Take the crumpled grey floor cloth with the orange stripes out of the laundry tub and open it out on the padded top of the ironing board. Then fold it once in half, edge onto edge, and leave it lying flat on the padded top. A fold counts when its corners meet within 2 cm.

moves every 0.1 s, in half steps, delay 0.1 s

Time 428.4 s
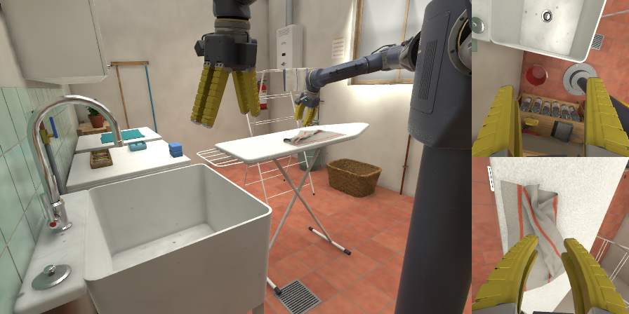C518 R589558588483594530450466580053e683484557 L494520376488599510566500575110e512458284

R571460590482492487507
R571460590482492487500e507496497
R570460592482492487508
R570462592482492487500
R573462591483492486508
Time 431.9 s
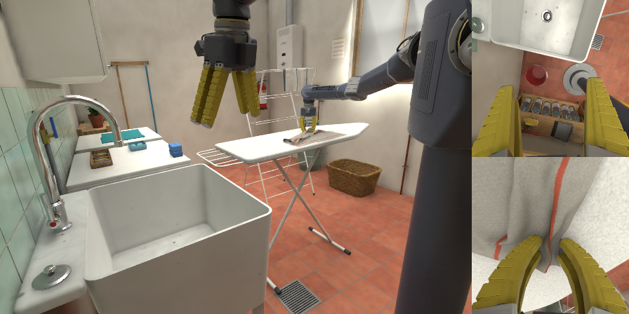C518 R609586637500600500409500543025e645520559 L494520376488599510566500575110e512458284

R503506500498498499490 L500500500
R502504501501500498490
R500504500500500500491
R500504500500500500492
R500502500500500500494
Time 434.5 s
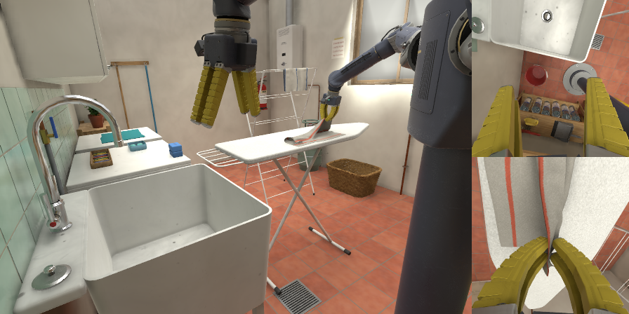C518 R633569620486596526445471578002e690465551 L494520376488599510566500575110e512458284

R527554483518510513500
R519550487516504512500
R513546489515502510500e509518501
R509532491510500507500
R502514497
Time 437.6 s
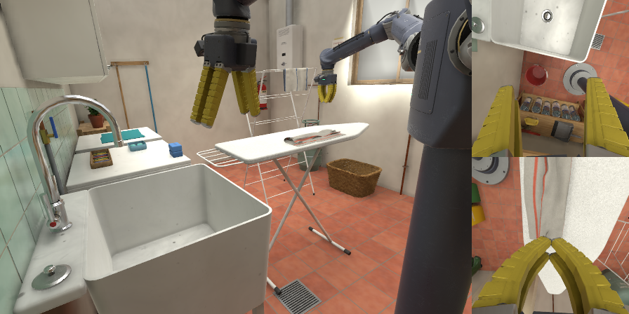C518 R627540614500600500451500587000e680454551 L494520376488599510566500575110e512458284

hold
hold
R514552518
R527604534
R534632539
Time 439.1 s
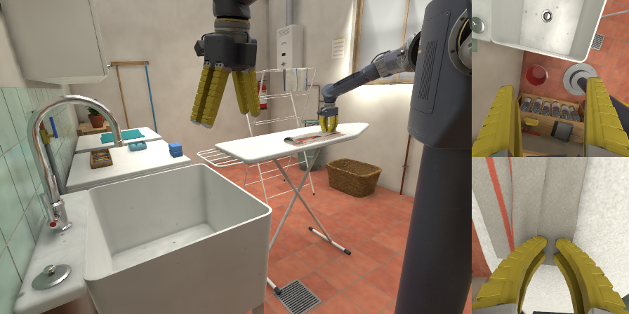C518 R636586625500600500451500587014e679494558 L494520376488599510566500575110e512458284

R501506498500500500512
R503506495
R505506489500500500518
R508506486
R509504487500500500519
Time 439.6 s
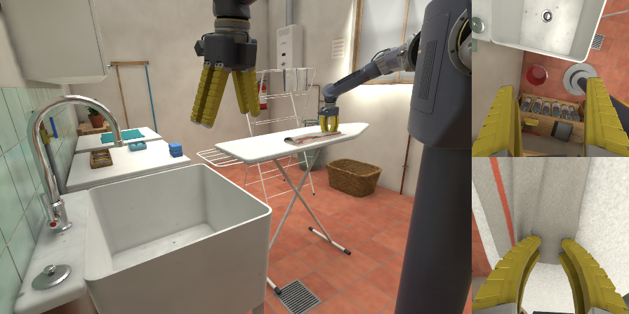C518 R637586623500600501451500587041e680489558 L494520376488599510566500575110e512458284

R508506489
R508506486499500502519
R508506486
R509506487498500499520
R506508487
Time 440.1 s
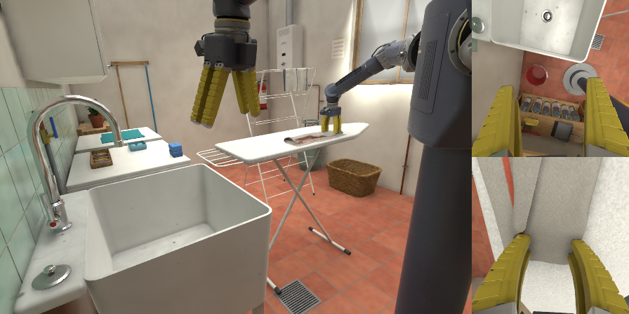C518 R639586621500600500451500587077e680484558 L494520376488599510566500575110e512458284

R508508486500500500520
R508506486
R508506486
R506506487
R508508489
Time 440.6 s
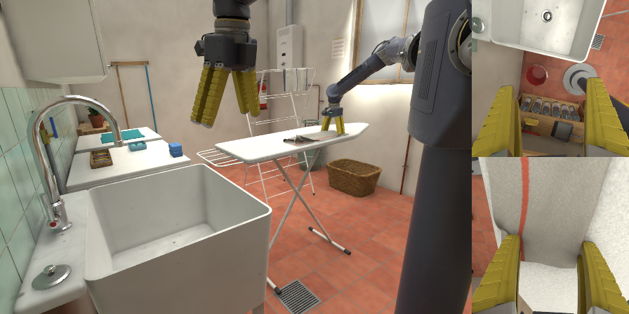C518 R641586617500600500451500587097e680479557 L494520376488599510566500575110e512458284

R506508492
hold
hold
hold
R495462494500500500497
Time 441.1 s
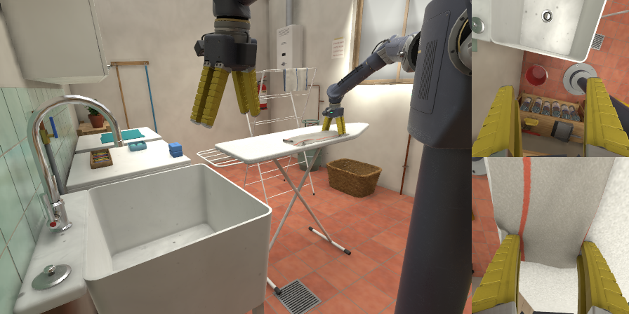C518 R641586617500600500451500587097e680479557 L494520376488599510566500575110e512458284

R482418487500500500490e493422490
R453408476
R425430461
R409446452497500500473 L500500503
R404448449500500500460e468464500
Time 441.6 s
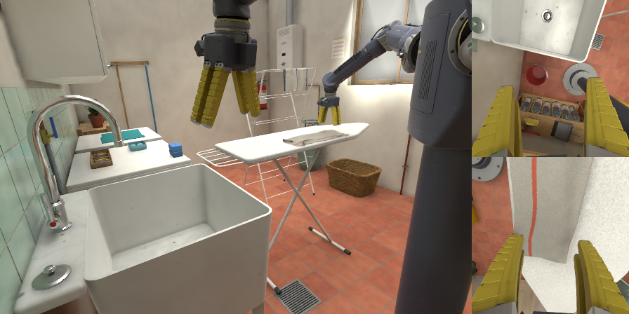C518 R627567609500600500451500587082e677463555 L494520376488599510566500575110e512458285

R401450449e460464501
R399450448499500502462e454466502
R401450449
R401450449497500500473
R399450448
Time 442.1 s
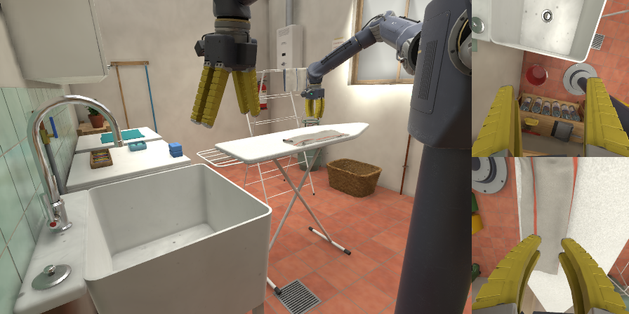C518 R600554595500600501451500587027e664452555 L494520376488599510566500575110e512457285

R401450446499500502473
R401450449e422448486
R407454451
R442470468
hold
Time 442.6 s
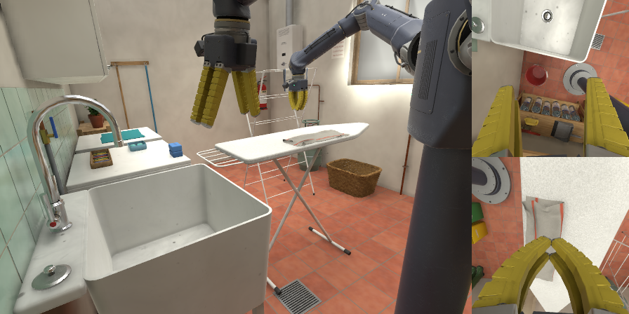C518 R576542582500600501451500587000e645440552 L494520376488599510566500575110e512458285

R500500503
L500500500
R501508496
R506546477
R507590459500500500510
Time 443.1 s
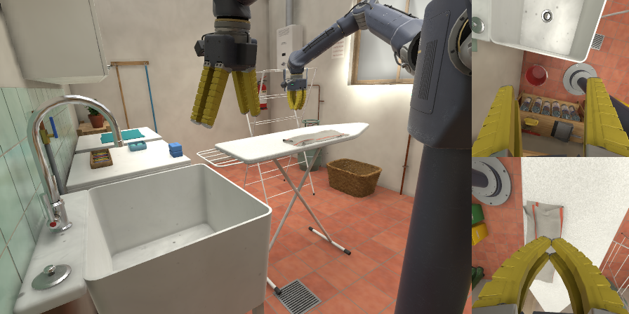C518 R577546580500600500451500587000e645442553 L494520376488599510566500575110e512458284

R508610447500500500507
R509612445500502500508
R509612450
R506610457e452544512
R506592475e459542510
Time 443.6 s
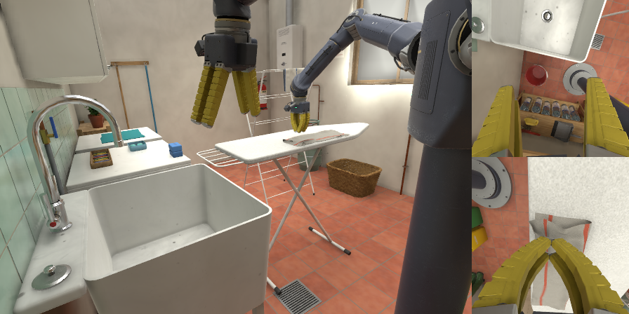C518 R579577567501600500452500587000e635453557 L494520376488599510566500575110e512458285

R500566493
R490536503
R481512506
R477500508
R479500509
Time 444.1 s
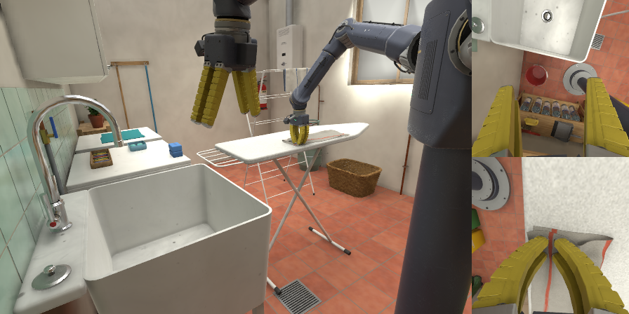C518 R576586567500600500451500587009e628459558 L494520376488599510566500575110e512458285

R487500505
R496492502500500500504
R500456503
R504418505500500500513
R507398507
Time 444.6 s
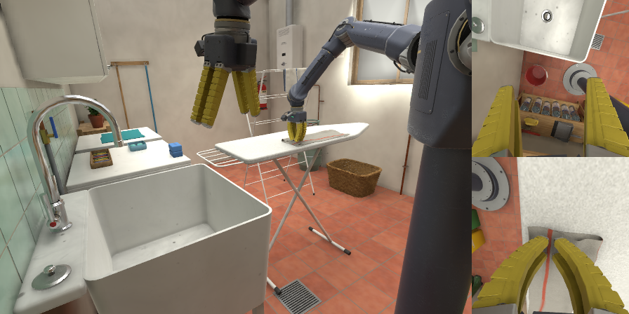C518 R574577568500600500451500587009e632454557 L494520376488599510566500575110e512458284

R509396511500500500524
R511396515e547446482
R512404514e538450481
R507440507
R502480504
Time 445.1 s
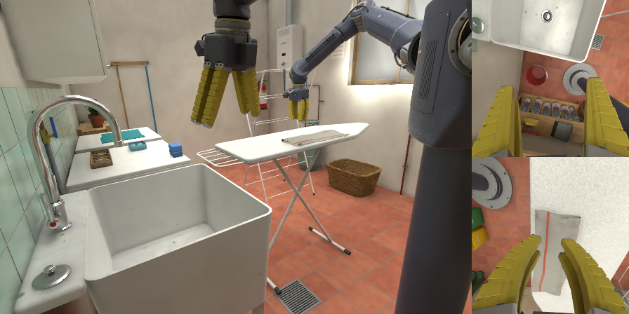C518 R577552571499600500451499587035e644442553 L494520376488599511566500575110e512458284

hold
R500500500
hold
hold
hold
hold
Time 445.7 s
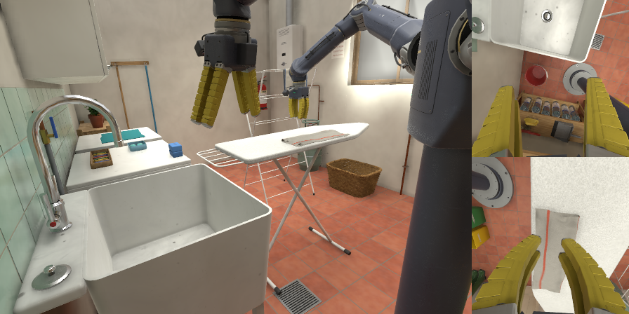C518 R577552571500600500452500587035e643442552 L494520376488599510566500575110e512458284

hold
R547496526500500500514
R597494554500498500529
R621494564e616524499
R620494563498500499540e602516492
R617492564500500497540e589510485
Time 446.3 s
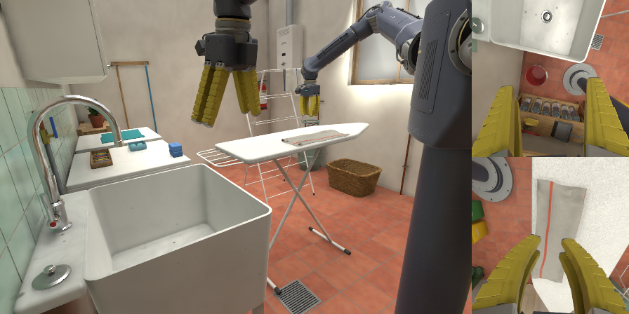C518 R599550584499600500451500587047e666446552 L494520376488599511566500575110e512458284

R621494564501500498540e577504481
R622496567501500498535e566500480
R620494566501500498537e556500481
R621494564e550502482
R612494560e542504486
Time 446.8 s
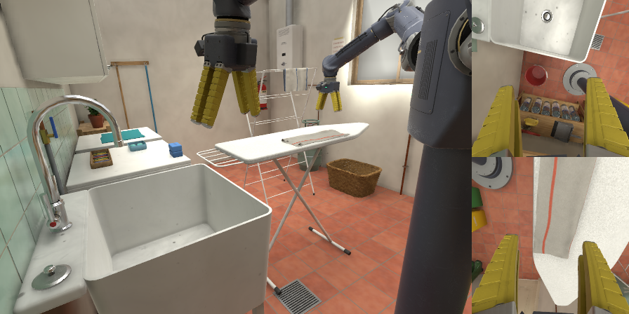C518 R631549601499600500451500587110e684447547 L494520376488599511566500575110e512458284

R571496538
hold
hold
hold
R506466482
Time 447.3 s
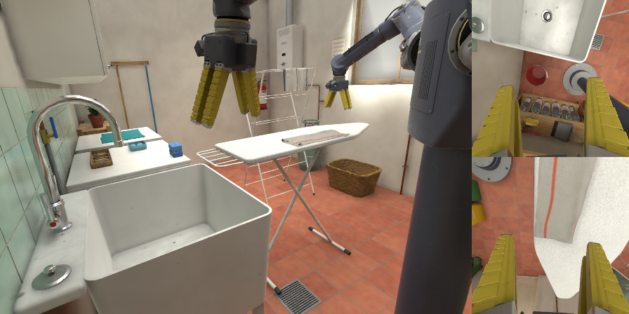C518 R640548606500600500451500587110e687448546 L494520376488599510566500575110e512458284

R511432464
R511414457500500500500
R511418457
R510418458e513436450
R512422459
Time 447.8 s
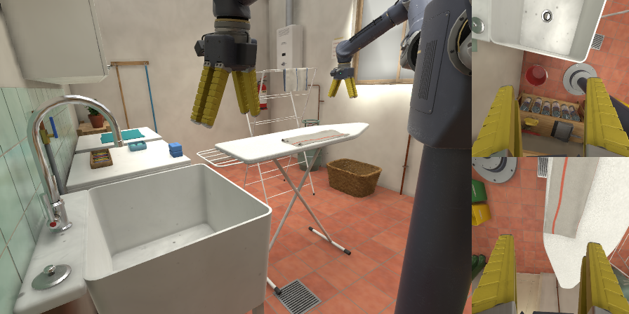C518 R643528595500600501451500587110e691431534 L494520376488599510566500575110e512458285

R506452475
hold
R500500500
hold
hold
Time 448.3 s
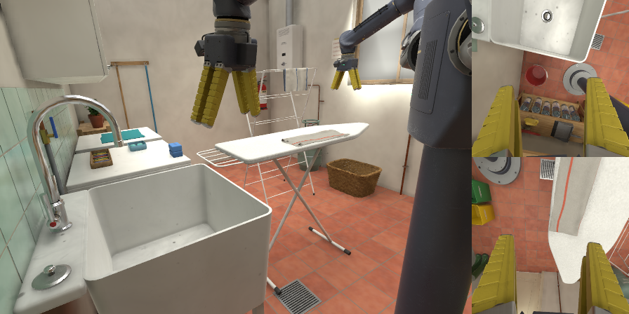C518 R644522592500600500451500587110e693427530 L494520376488599510566500575110e512458284

hold
hold
hold
hold
hold
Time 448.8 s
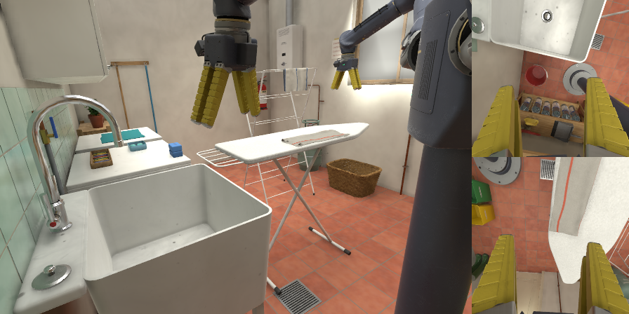C518 R644522592500600500451500587110e693427530 L494520376488599510566500575110e512458284

hold
hold
hold
hold
hold
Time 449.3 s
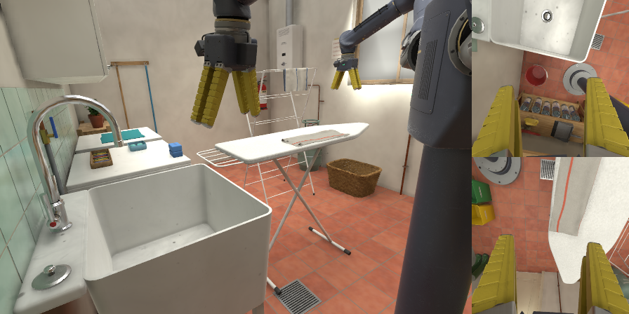C518 R644522592500600500451500587110e693427531 L494520376488599510566500575110e512458284

done
